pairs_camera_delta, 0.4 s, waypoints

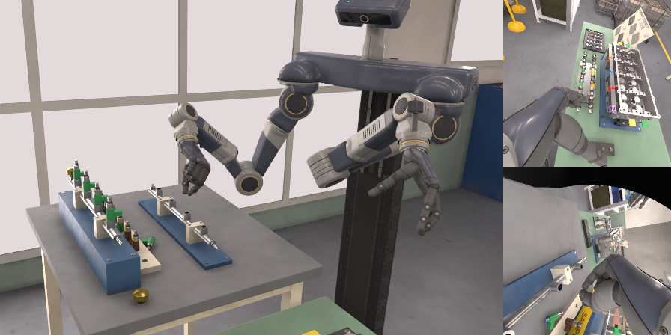R -180 66 1414, -36 92 -19, 82 21 -54, 0, tips 15 40 123, 16 56 124, 6 43 73, -10 40 65, -22 39 58. L 294 84 1006, -67 73 -14, -70 -55 44, 96, tips 15 12 123, 21 -106 124, 4 -106 125, -13 -107 122, -28 -104 102. Base. Camera 647, 4 -95 -31

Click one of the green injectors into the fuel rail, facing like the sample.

R: position x=-75 y=+75 z=-8 rotation rx=+4.2 ry=-24.8 rz=-9.1 grip=+18 thumb thumb_x=+0 thumb_y=-16 thumb_z=+2 index index_x=-1 index_y=+15 index_z=+2 middle middle_x=+0 middle_y=+0 middle_z=+2 ring ring_x=+0 ring_y=+0 ring_z=+1 little little_x=+0 little_y=+0 little_z=+1 | L: position x=+0 y=+0 z=+0 rotation rx=+0.0 ry=+0.0 rz=+0.1 | base forward=+0 left=+0 turn_left=+0.0
